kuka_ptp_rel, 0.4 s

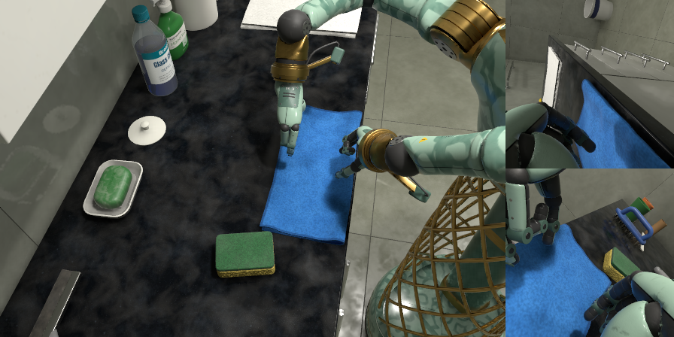R joints 149 103 37 118 -81 -67 -28, 330 -289 56, 0 0 -100, 70 72 0, 26, tips 12 13 104, 13 66 105, 5 37 62. L joints 124 -20 51 93 -133 12 28, 286 -201 54, 39 -38 -84, 70 71 0, 26, tips 13 -12 105, 13 -65 105, 5 -36 62. Torso joints 705. Camera 641 166 724, -26 -53 -81, -85 53 -7

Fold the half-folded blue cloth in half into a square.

R: PTP_REL {A1 0.83, A2 -5.97, A3 -3.81, A4 -1.73, A5 2.53, A6 5.13, A7 0.96}
L: PTP_REL {A1 0.09, A2 -0.66, A3 3.14, A4 1.81, A5 1.09, A6 -4.29, A7 -0.89}
L: GRIP(25.7)
